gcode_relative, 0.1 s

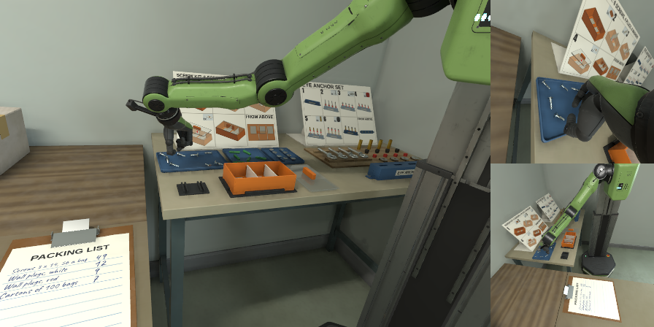R 388 -593 847, -5 2 -100, -72 -69 2, 7, tips 17 31 106, 18 63 108, 7 43 74, -10 40 66. Base. Camera 624 180 1156, -49 -78 -37, -86 49 11

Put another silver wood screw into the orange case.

G91 G1 X0.0 Y-1.4 Z-11.1 A0.1 B-0.6 C0.3 S7.6
